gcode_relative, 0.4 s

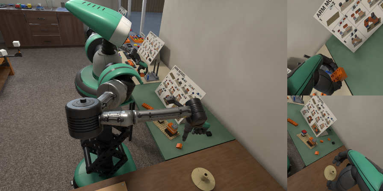R 239 -474 353, -7 -2 -100, 91 40 -7, 50, tips 15 14 125, 23 79 126, 6 79 125, -10 40 66, -21 39 59. L 398 352 150, -1 12 -99, -99 15 3, 25, tips 15 -25 124, 24 -66 125, 6 -66 126, -10 -43 56, -22 -42 51. Base. Camera -170 -791 884, 38 70 -60, 91 -39 11

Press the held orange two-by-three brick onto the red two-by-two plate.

T2 G91 G1 X16.6 Y-32.7 Z-3.3 A-0.7 B0.2 C2.5 S10.7
